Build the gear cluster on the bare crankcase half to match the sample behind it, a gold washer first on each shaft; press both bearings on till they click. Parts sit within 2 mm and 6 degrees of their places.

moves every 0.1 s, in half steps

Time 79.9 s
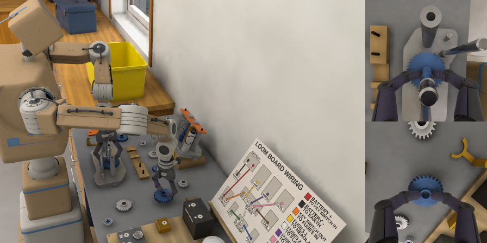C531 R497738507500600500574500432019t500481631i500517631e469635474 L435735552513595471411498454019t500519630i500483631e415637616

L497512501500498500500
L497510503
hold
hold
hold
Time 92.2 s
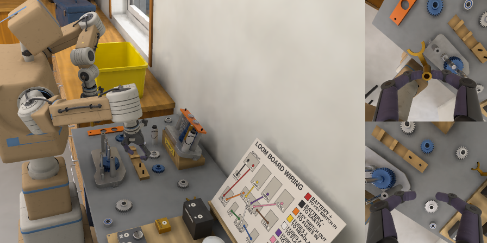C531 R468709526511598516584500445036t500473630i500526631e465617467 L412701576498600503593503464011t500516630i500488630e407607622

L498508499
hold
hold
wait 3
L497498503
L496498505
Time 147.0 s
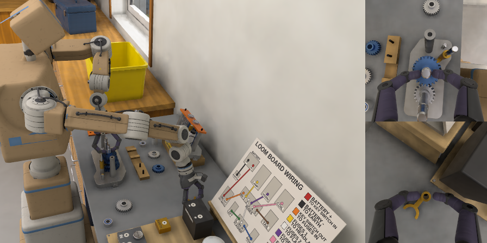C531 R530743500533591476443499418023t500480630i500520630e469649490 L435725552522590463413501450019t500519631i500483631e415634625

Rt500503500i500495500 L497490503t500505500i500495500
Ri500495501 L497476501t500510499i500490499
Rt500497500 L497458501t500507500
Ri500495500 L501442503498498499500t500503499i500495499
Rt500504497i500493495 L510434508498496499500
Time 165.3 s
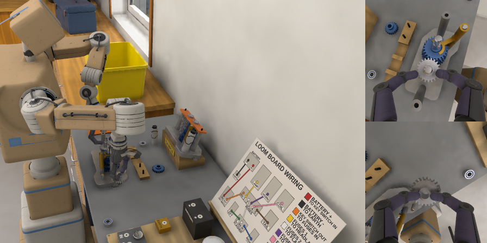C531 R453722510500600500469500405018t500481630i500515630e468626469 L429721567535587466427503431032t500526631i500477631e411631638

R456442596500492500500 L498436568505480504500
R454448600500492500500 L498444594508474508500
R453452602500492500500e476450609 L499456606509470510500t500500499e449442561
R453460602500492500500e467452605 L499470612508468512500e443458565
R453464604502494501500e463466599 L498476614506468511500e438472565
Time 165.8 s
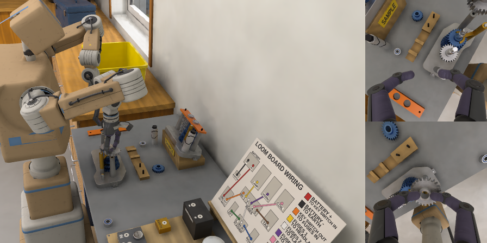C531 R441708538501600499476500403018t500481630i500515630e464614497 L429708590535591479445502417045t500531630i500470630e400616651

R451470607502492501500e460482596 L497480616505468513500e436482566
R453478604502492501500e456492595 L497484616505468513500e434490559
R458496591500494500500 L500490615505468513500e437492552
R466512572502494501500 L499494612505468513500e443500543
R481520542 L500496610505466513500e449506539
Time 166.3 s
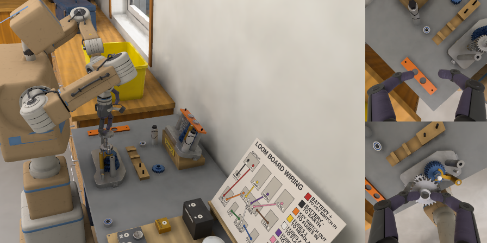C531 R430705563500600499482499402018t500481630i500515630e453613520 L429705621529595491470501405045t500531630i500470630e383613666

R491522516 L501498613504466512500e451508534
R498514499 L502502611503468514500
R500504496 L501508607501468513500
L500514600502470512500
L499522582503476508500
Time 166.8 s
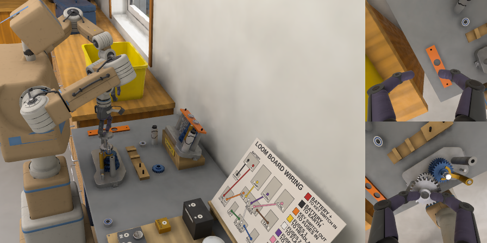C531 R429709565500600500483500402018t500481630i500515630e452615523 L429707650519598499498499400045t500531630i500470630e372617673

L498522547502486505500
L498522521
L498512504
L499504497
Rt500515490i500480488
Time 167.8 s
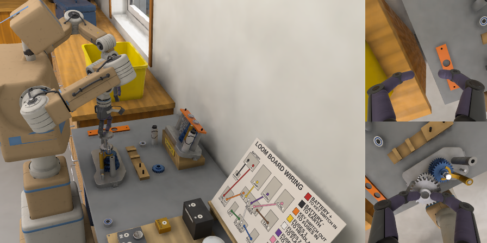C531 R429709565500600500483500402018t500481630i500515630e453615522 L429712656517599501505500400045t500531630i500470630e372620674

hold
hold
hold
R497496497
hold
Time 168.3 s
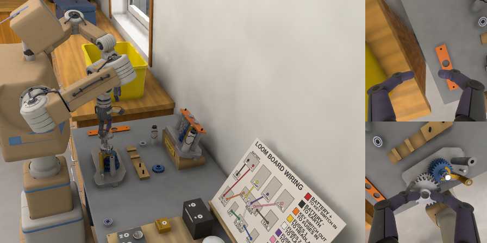C531 R429709565500600500483500402018t500481630i500515630e453615522 L429712656517599501505500400045t500531630i500470630e373619674

hold
hold
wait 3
R499498497503508499500
R500498496505516498500
R498500495506522496500
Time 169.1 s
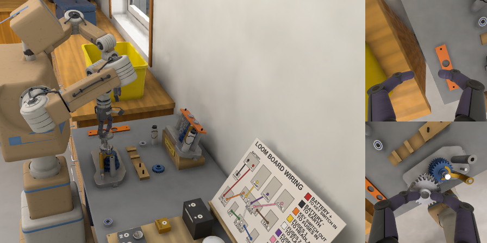C531 R429709564501600502476502403018t500481630i500515630e453616522 L429712656517599501505500400045t500531630i500470630e373619674

R498500495508524497500
R497504497506520496500
R497506497505514498500
R497512497503508499500
R497518497
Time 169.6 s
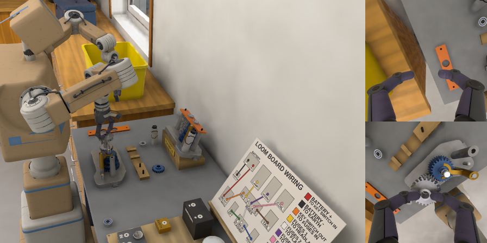C531 R429712564504600506463507407018t500481630i500515630e454618521 L429712656517599501505500400045t500531630i500470630e373619674

R499522497
R499522497
R499520497
R499518497
R499516497
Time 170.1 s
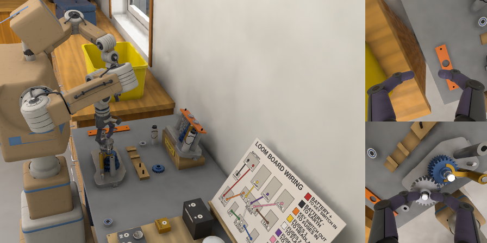C531 R429718564504600506463507407018t500481630i500515631e455622523 L429712656517599501505500400045t500531630i500470630e373619674

R499512497
R500506496
hold
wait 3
R499496497t500508495i500489495
Rt500501500i500499500
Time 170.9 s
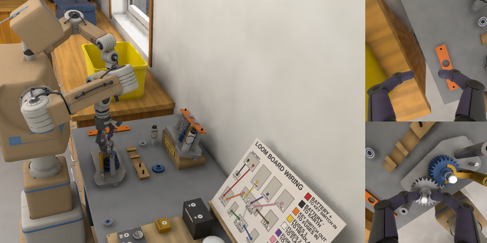C531 R429720564504600506463507407018t500481630i500515631e455624523 L429712656517599501505500400045t500531630i500470630e373619674

R499494497t500498500i500502500
R499490497t500495500i500504500
R502476496500498500500t500490500i500511500
R506462496500494500500t500494500
R522456494500484500500
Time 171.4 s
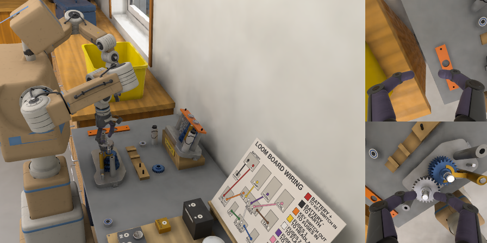C531 R430716564504600506464507407034t500473630i500523631e455621522 L429712656517599501505500400045t500531630i500470630e373619674

R538462492497472501500
R549476492497466501500
R551490491497464501500
R553500492500464500500
R551504491500464500500
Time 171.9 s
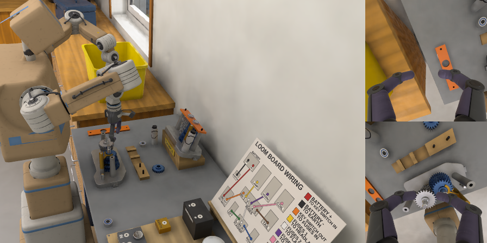C531 R442711563501600505492505400037t500473630i500526631e458617514 L429712656517599501505500400045t500531630i500470630e373619674

R551508491498464499500
R551512491498464499500
R551514491498464499500
R551516491500464500500
R551518491500462500500
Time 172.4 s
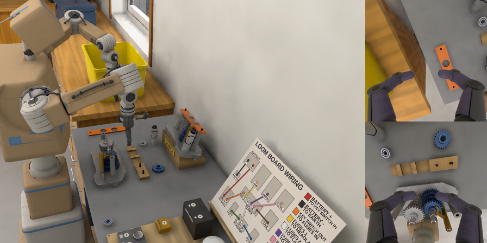C531 R456715562499600504524504403037t500473630i500526631e460618511 L429712656517599501505500400045t500531630i500470630e373619674

R551520491499462497500e500506504
R551522491499464497500e498508510
R551524493499464497500
R551526491500464500500
R551528491501464498500
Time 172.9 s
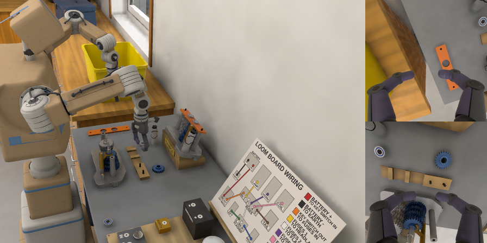C531 R469721560499600502554502416037t500473630i500526631e461621512 L429712656517599501505500400045t500531630i500470630e373619674

R551530491499464497500e505540509
R553534492499462497500e507556509
R551538491499462497500e504562510
R550542490499464497500
R544550492499468497500
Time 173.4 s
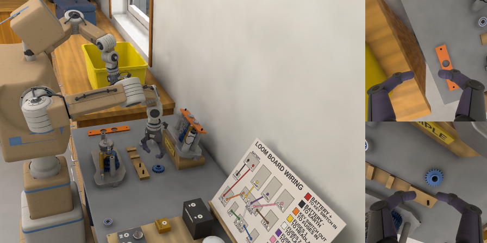C531 R482730559499600500576501435037t500473630i500526631e462633515 L429712656517599501505500400045t500531630i500470630e372620674

R540554493501472498500
R524544495501482498500
R510532496
R499514497
R497504497
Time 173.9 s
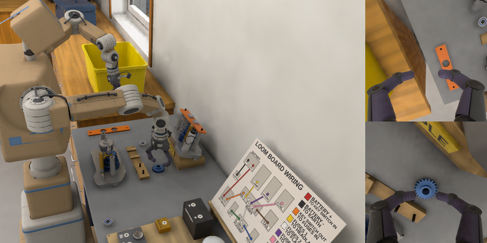C531 R489742558499600500586500449037t500473630i500526631e459642519 L429712656517599501505500400045t500531630i500470630e372619674

R497498497501500498500
hold
hold
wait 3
R496496494
hold
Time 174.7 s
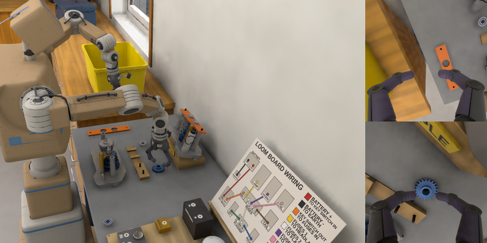C531 R489742558500600500586500449037t500473630i500526631e460641519 L429712656517599501505500400045t500531630i500470630e372619674

hold
hold
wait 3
R497510497t500506500i500495500
R498520495
R498522495i500495500
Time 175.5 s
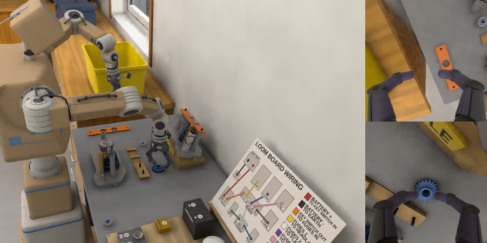C531 R489744558500600500586500449028t500478630i500523631e459643519 L429712656517599501505500400045t500531630i500470630e372619674

R498516495t500502500i500495500
R497508497t500501500i500495500
Rt500502500i500495500
Rt500500499i500495500
Rt500501498i500495497
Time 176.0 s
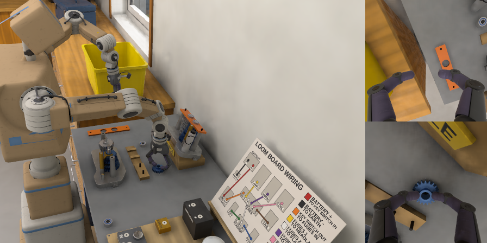C531 R489746558500600500586500449022t500479630i500518631e459645520 L429712656517599501505500400045t500531630i500470630e372619674

Rt500507496i500487493
Rt500513493i500481487
Rt500514493i500481488
Rt500515492i500479487
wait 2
Rt500515492i500478487
R497496497
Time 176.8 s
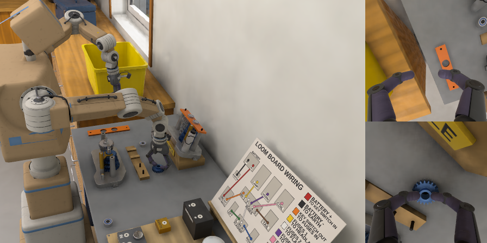C531 R489746558500600500586500449019t500480630i500516630e459645520 L429712656517599501505500400045t500531630i500470630e372619674

R497484497
R497470497
R497458497
R497456497
R498470495
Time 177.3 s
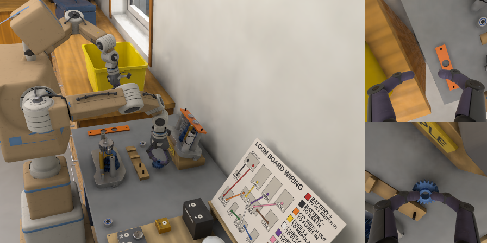C531 R489740558501600500586500449019t500481630i500516631e460639518 L429712656517599501505500400045t500531630i500470630e372619674

hold
hold
hold
R483484495
R466470493
R446452490500498500500
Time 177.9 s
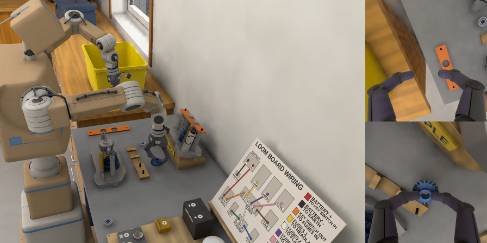C531 R486736558500600500586500449019t500481630i500516631e461635516 L429712656517599501505500400045t500531630i500470630e372619674

R429442488
R417434487501496503500
R414434488501496503500
R412434487501496503500
R410436487499496502500
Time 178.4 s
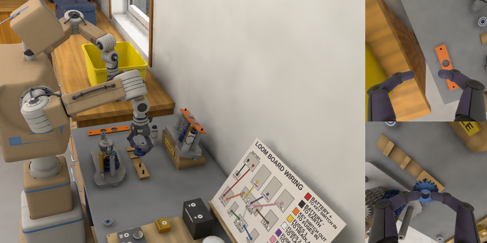C531 R466721555500600501588500452018t500481630i500515631e463621508 L429712656517599501505500400045t500531630i500470630e372619674

R408436486499496502500t500516491i500477486
R406438487499496502500
R408444488499496502500
R410454487499496502500
R423474487499496502500
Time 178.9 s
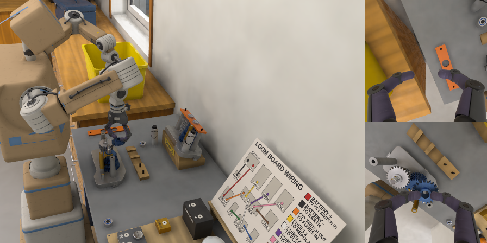C531 R445708553501600502589500455017t500481631i500515631e459610506 L429712656516599501505500400045t500531630i500470630e373619674

R437496491
R463512495
R484518496
R497512497
hold
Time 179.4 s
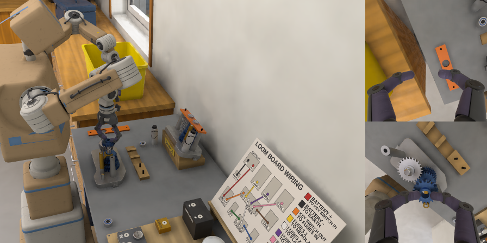C531 R435709552500600501590501456017t500481631i500515631e459612510 L429712656516599501505500400045t500531630i500470630e373619674

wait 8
R499498497
hold
hold
R499496497
hold
hold
hold
hold
Rt500516489
hold
hold
R499498497504490502500
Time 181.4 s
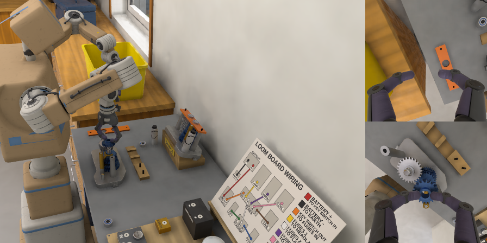C531 R435709552500600501590501456017t500481631i500515631e459612510 L429712656517599501505500400045t500531630i500470630e373619674

R499500497506482502500
R500500496507480505500
R497502497507480505500
R499508497505486504500
R499514497
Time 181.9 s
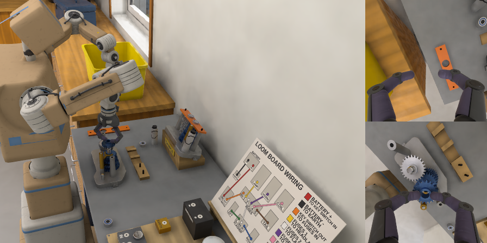C531 R435710552496600506595506470017t500481631i500515631e461614507 L429712656517599501505500400045t500531630i500470630e373619674

R499518497
R497518497
R499516497
R497514497
R499508497
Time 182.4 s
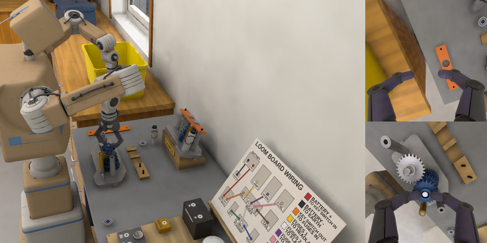C531 R435716552495600506595506471017t500481631i500515631e462618508 L429712656517599501505500400045t500531630i500470630e373619674

hold
hold
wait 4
R497504497t500516488i500478486
R497512497
R499516497
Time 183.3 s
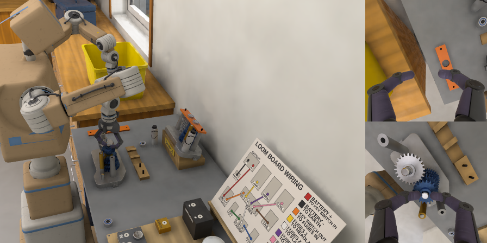C531 R435717552495600506595506471017t500481631i500515631e462619508 L429712656517599501505500400045t500531630i500470630e373619674

R499514497
hold
hold
hold
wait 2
Rt500509495i500488494
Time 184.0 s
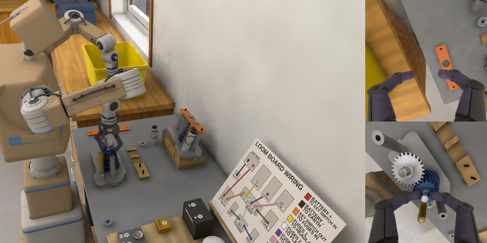C531 R435720552495600506595506471017t500482631i500516631e462621509 L429712656517599501505500400045t500531630i500470630e373619674

R499496497t500500501i500499500
R499494497t500498500i500502500
R499490497t500495500i500505500
R502476496t500490499i500512500
R509462499t500493499i500510499
